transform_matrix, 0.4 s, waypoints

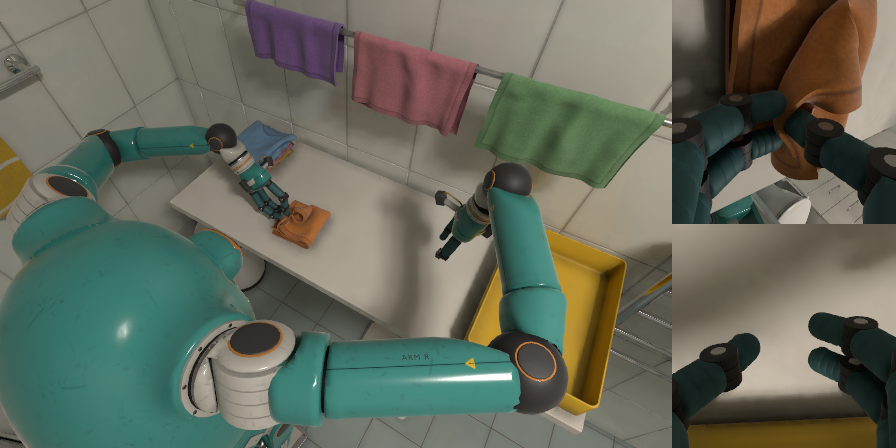R 493 -318 978, -1 26 -97, 100 5 0, 28, tips 0 -23 146, 12 22 147, -12 22 147. L 404 80 905, 5 -65 -76, 19 -74 64, 0, tips 0 9 144, 12 -7 145, -12 -7 145. Base. Camera -14 -412 1667, 48 37 -79, 58 -81 -2
right matrix: -0.052 0.999 -0.012 0.493 0.964 0.053 0.260 -0.318 0.260 0.002 -0.966 0.978; gripper: 0.028; thumb: 0.000 -0.023 0.146; index: 0.012 0.022 0.147; middle: -0.012 0.022 0.147
left matrix: 0.981 0.186 0.046 0.404 0.171 -0.743 -0.647 0.080 -0.086 0.643 -0.761 0.905; gripper: 0.000; thumb: 0.000 0.009 0.144; index: 0.012 -0.007 0.145; middle: -0.012 -0.007 0.145
base: 0.000 0.000 0.000

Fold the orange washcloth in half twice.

right matrix: -0.052 0.999 -0.012 0.493 0.964 0.053 0.259 -0.318 0.260 0.002 -0.966 0.978; index: 0.012 0.022 0.146
left matrix: 0.965 0.260 0.040 0.404 0.234 -0.777 -0.584 0.085 -0.121 0.573 -0.811 0.905; gripper: 0.001; thumb: 0.000 0.010 0.143; index: 0.012 -0.010 0.145; middle: -0.012 -0.009 0.145
